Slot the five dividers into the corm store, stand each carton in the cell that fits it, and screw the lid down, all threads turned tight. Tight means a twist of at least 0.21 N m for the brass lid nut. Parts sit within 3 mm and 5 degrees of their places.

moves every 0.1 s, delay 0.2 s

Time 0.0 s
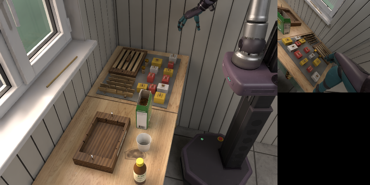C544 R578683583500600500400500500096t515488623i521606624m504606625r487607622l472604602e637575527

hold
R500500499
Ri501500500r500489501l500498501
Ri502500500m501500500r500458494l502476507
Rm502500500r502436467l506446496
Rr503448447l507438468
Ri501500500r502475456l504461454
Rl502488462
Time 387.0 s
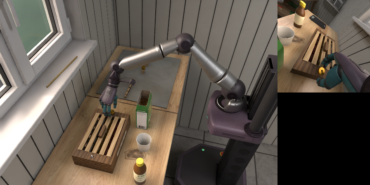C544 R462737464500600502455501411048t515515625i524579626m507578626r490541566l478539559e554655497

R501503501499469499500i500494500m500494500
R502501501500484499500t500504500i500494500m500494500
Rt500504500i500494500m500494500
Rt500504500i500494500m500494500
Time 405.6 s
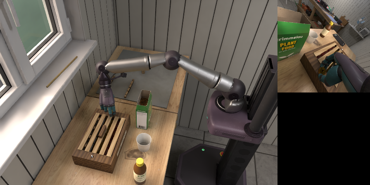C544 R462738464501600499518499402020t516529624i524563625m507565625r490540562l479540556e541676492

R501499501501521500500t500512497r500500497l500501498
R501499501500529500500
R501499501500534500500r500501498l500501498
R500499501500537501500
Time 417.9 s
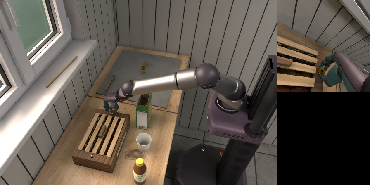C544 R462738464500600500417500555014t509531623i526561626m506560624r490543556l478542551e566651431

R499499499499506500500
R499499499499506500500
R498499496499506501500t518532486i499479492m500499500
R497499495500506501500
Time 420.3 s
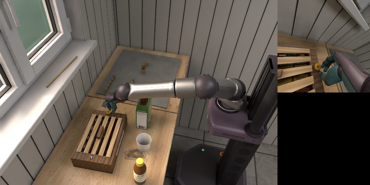C544 R463736465500600500437500578014t518533623i520567625m506557621r490543556l478541551e565658424

R510489507t499495500i502499500r500499504l500500503
Rl500500502
Ri501498500r500500502l500500502
Rm500501500r500500502
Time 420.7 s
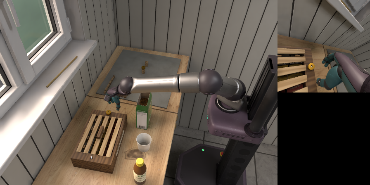C544 R466730468500600500437501578050t516515625i523582626m506578625r490540563l479540557e568653425

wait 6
R497501498
R491503495
R484507490
R479510488
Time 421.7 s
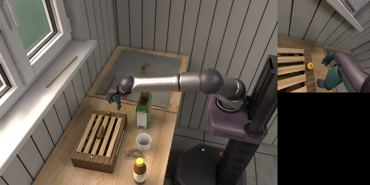C544 R467730468500600500437501578051t516514624i524580626m507580626r490540566l479540559e568653425

R480512488
R484513491500500501500
R491513494
R496512498
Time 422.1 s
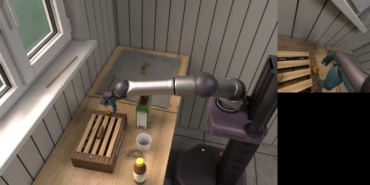C544 R460733465501600500437500578051t516514624i524580626m507580626r490540566l479540559e563659425

R499508500
hold
hold
hold
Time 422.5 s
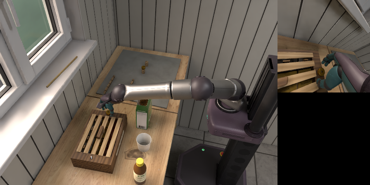C544 R457737463500600500437500578051t516514624i524580626m507580626r490540566l479540559e561662425

R502497501
R502496501500498500500
R501494501500486500500
R501495500500471500500
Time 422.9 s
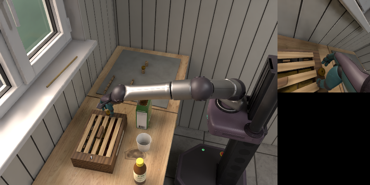C544 R457738463500600500437500578051t516514624i524580626m507580626r490540566l479540559e561662425

R501496501500456500500
R502496501500446500500m500499500
R501497501500445500500t500507500i500496500m500496499
R501499501500448501500t499505501i500495500m500495500
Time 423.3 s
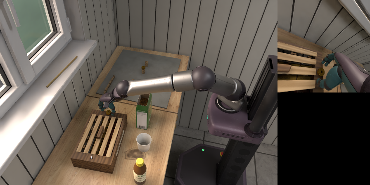C544 R457737463501600500415501552051t516514624i524580626m507580626r490540566l479540559e563654431

R501502501499453501500t500505500i500495500m500495500
R502505501499459501500t500504500i500494500m500495500e492495573
R502503501499472501500t500504500i500494500m500495500
R502501501499485501500t500504500i500494500m500495500
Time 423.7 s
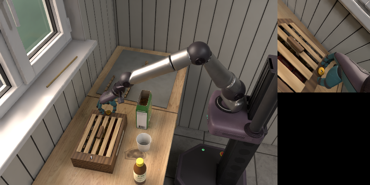C544 R457738463501600501400501502042t515519625i524576626m507575625r490540566l479540559e562643458

Rt500504500i500494500m500495500
Rt500504500i500494500m500495500
Rt500504500i500494500m500495500
Rt500504500m500495500
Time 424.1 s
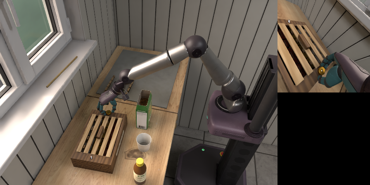C544 R458738463500600501403500477029t515524624i524568626m507569625r490540566l479540559e561643471

Rt500505500i500499499m500495500
Rt500505500m500495500
Rt500505499i499494499m500498499
Rt501515495i498488497m499493496r500501498l500500498
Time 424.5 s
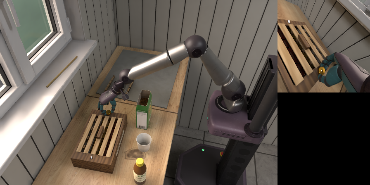C544 R458738463500600500403500477022t515527625i524566626m507563626r490540566l479540559e561643471

Rt501522492i498485496m499490495r500500497
Rl501500497
Ri498485496r500500497
Rt502522492i497484495r500500497l501501498
Rt502525491i497483495m500490496l500500498
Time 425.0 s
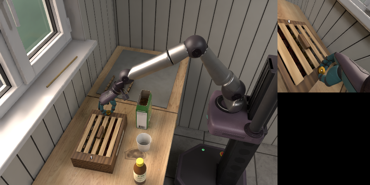C544 R458738463500600500403500477018t516530624i525565626m506561624r491540563l479540557e561643471

Rt502528489i496482493m500489495r499500497l500500498
Rt502530488i496481493m500488495l500500498
Rr500501497l500501498
R501499500500503500500l500501498
R501499500500508500500
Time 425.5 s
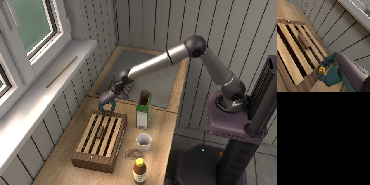C544 R458738463500600500403500478018t516530624i524564626m506561625r490540559l479540553e561643471

R501499499500513500500t502527490i498483494m500490496r500501498l500501498
R501499499500516500500t502521493i498486496m500493497
R501499499500517500500r499501499
R501498499500517500500t504524491i497485495m500491496r499502499
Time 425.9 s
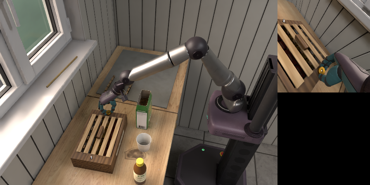C544 R458738463500600500401500485018t514530624i524564626m506561625r490541557l478541552e561643467

R501498499500517500500t506527490i497484494m499489495
R502498499500518500500t508530488i497483494m499487494r500501500
R502498499500518500500
R501498499500518500500t510530488
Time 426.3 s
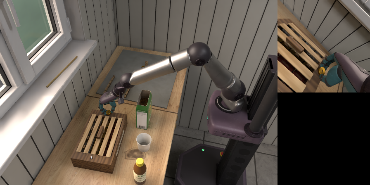C544 R458738463500600500400500507017t511530624i525563626m506561625r490543555l478542551e562643457

R501498499500518500500t512529488i496483494
R501498499500518500500
R501498499500518500500t515529488
R501498499500518500500
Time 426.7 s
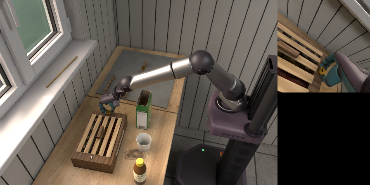C544 R458738463500600500404500527015t508531623i525561625m506562625r490543556l478542551e563646446

R501498500500516500500
R501498499500513500500t518529488m500486493
R501498498500509500500
R501498498501507500500t519529488i496483493m500488494
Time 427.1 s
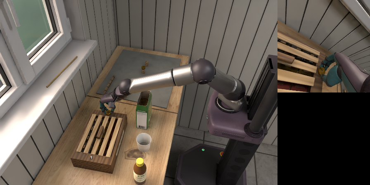C544 R458739463500600500411500545014t507532623i525561626m505560625r490543556l478542551e563650437

R501498497500506500500
R500498497500507500500t520529488i496482493
R500498497500507500500
R500498497500507500500t522529487i495481492
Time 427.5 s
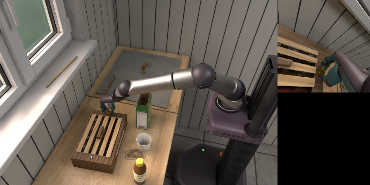C544 R458739463500600500415500552014t507532623i525562626m506560624r490543556l478542551e563653433

R500498497500506500500
R500498497500506500500
R500498497500506500500
R500498497499506500500
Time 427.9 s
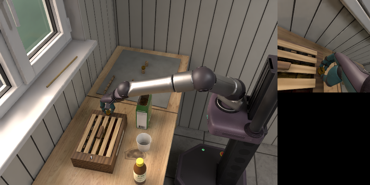C544 R458739463500600500418500558013t507532623i526562626m506560624r490543556l478542551e563655430

R499498497499507501500i495480491m499488494
R499498497499507500500
R501499500500499500500
R501499500i494479491m500490495
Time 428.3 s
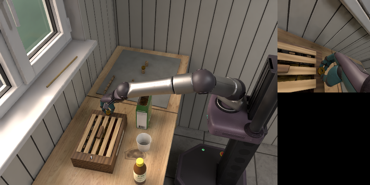C544 R458739463500600500422500562013t507532623i526562625m506559624r490543556l478542551e563657429

hold
hold
hold
R501499501500500500500
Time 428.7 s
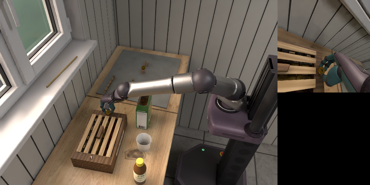C544 R458739464500600501421500561012t508533623i527562625m506558624r490543556l478542551e563656429

hold
hold
R501499500
R501499501500500500500
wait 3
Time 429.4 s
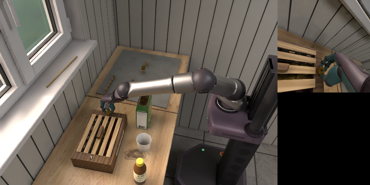C544 R458739464500600501420500561012t509533623i528562625m506558623r490543556l478542551e563656429

Rt517528488m499493496
Rt510514496i496490496m500496498
Rt500499500i500501500m500501500
Rt500497500i500502500m501503501
Rt501496500i500504500m500505500
Rt503489500i501510499m500513501r500498502l500499502
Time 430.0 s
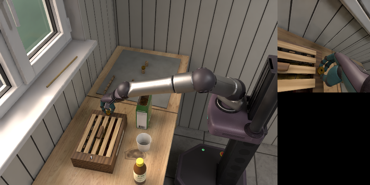C544 R458739464500600501420500560013t509532623i528563625m506557623r490543556l478542551e563655430

Rt506480500i499518499m500520501r500499504l500499503
Rt506483501i498514500m500517502r500497505l501498506
Rt503491501i497507501r500499506l500499504
Rt501499501i497501501r500500504
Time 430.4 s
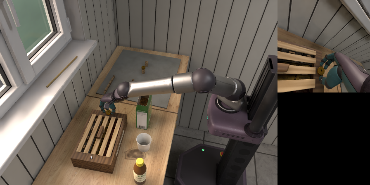C544 R458739464500600501420500561036t511521623i528573625m506570624r490542558l478541552e563656429

Rt500502500r500500504l500500502
R501493500500501500500i498500500r500500502
R501485500m500501500r500500502
R503471506l501500502
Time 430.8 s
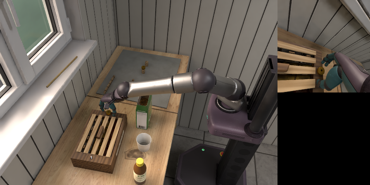C544 R458739464500600501421500561053t514512624i525581626m506580625r490541564l478540557e563656429

R508459518i500499500r500500501
R516455535499495500500
R525460553499488500500t500501501m500499500l500499501
R532474566499480500500
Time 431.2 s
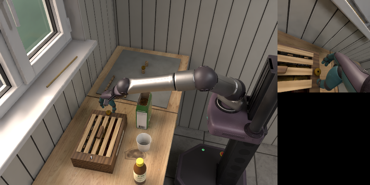C544 R458733465500600501421500561052t515513624i524581626m506580625r490541565l479540559e565652431

R535486573500475500500t500501500i500499500
R535495573500472500500
R533497571500471500500e519474579
R532498569500472501500t500501500m500499500e517483573
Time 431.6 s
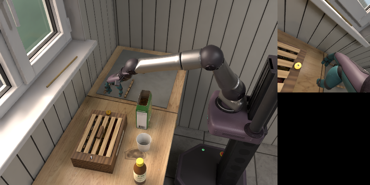C544 R468721485500600500411500546050t515514625i524580626m506580625r490540566l479539560e572637449

R531497569500472501500
R531498571500472501500i500499500
R531498575500470501500t501506499i500496499m500497499r500500499l500500499
R532498577500469500500t500501500i500499500m500499500r500500501
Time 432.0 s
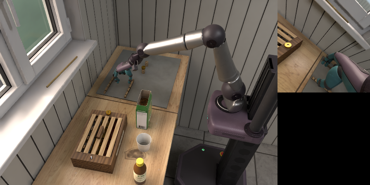C544 R479721508501600500401501515049t515515624i524579626m506579625r490540566l479539560e578630474

R533498578500469500500
R534497577500469500500t500500501i500499500m501500500r500500501l501500500e496522555
R536498576499469501500t500499500i500499500m500499500e493528556
R536501576499469500500t500501500m500499500
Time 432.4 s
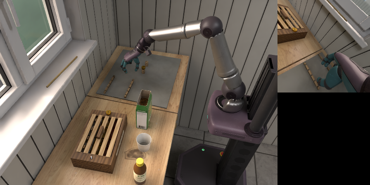C544 R489720533500600500402501480045t515517624i524577626m506577625r490540566l478539559e581633495

R536508575500470500500
R533518569500472500500
R525535552500479500500
R515547533500487500500
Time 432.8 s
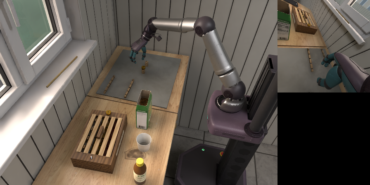C544 R500720558500600500415500447044t515517624i524577626m506577625r490540567l479539559e579643513

R507546514500494500500
R503535504
R502519499
hold
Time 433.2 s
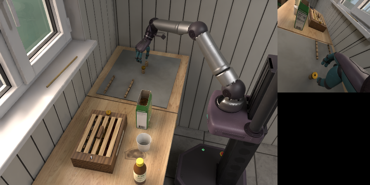C544 R507734572500600500427500432044t515517624i524577626m506577625r490540567l479539559e576657528

R501501499
hold
hold
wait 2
R500499498
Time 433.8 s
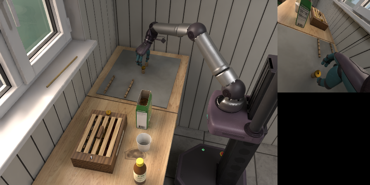C544 R507739573500600500427500431044t515517624i524577626m506577625r490540567l479539559e576658529

hold
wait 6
R502504500500499500500
R503510501
R503517502
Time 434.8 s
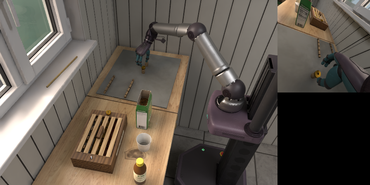C544 R507739572500600500427500431044t515517624i524577626m506577625r490540567l479539559e576658528

R502520502
R502519501
R502516500
hold
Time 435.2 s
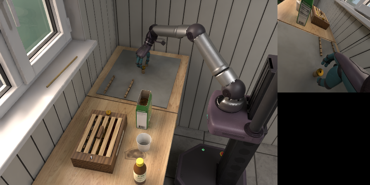C544 R508744573500600500428500431044t515517624i524577626m506577625r490540567l479539559e575660530

R501505499
hold
Rt500505500i500494500m500495500
hold
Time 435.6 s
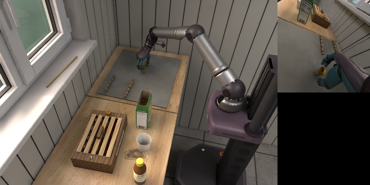C544 R508748573500600500428500431044t515517624i524577626m506577625r490540567l479539559e575662531

Ri500494500m500495500
Rt500504500i500494500m500495500
Rt500504500i500494500m500495500
Rt500504500i500494500m500495500
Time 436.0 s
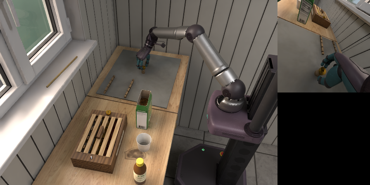C544 R508748573500600500428500431034t515522624i524570626m506571625r490540567l479539559e575662531

Rt500504500i500494500m500495500
Rt500504500i500494500m500495500
Rt500505500i500499500m501500500
Rt500501499i499497499m500499499
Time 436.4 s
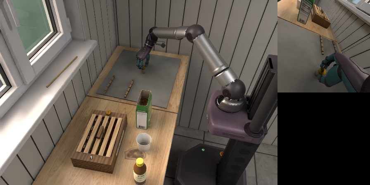C544 R508748573500600500428500431023t515527625i524564626m506566626r490540567l479539559e575662531

Rt500506498i499495498m500496498r500500499
Rt501510497i499492497m499493497r500500497l500500498
Rt501509498i499493498m500494498
R501497500r500500497l501500497
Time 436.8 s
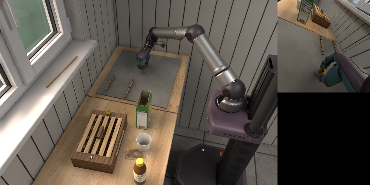C544 R508748573500600500428500431021t515528624i524563626m506566625r490540566l479539559e575662531

R501495499i499495499r500500497
R501491500r500500497l501501497
R501487499r500500497
R501482500
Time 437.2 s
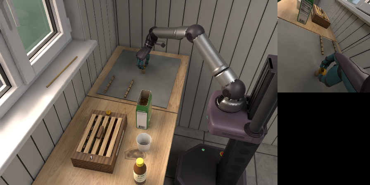C544 R508747573500600500428500431020t515528624i524562626m506565625r490540562l480539556e575662531

R501478499t500509498r500500497l500500498
R501478499i499494498l500500498
R501481498t501511497m500494498r500501497
R501488499t501512497i498493498l500501499
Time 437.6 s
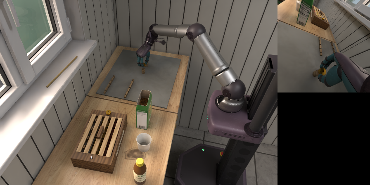C544 R508742573500600500428500431020t515528624i524562626m506565625r491540559l479540553e576660530

hold
Rr499501499l500501499
Rl500501499
hold
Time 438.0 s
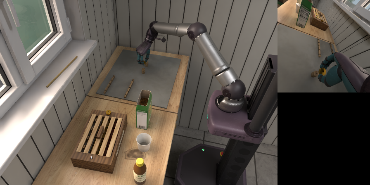C544 R508738573500600500428500431020t515528624i524561625m506565625r491541557l479541552e576658529

Rr500501499
R501495499
R501487499
R501473499
R501460499e501490492
R501456499
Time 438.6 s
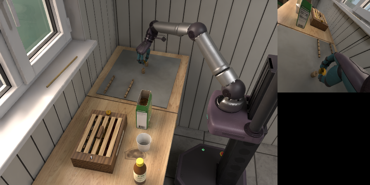C544 R508736573500600500428500431020t515528624i524561626m506565625r490542556l478541551e577658529

R500460499
R500472499
hold
hold
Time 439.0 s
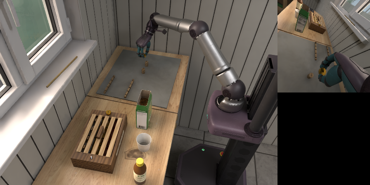C544 R508723573500600500428500431020t515528624i524561626m506565625r490542556l478541551e578654526

R501498498
hold
hold
B500501500
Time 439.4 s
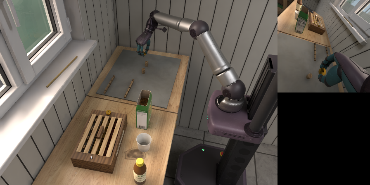C544 R508720573500600500428500431020t515528624i524561626m506565625r490542556l478541551e578654526

B500506500
B500517500
B500531500
B500544500
B500554500
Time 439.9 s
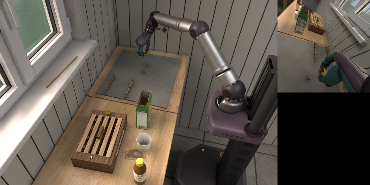C544 R507721571500600499428499431020t515528624i524561626m506565625r490542556l478541551e577654523

B499561500
R501499500 B499565500
B499567499
B500567499
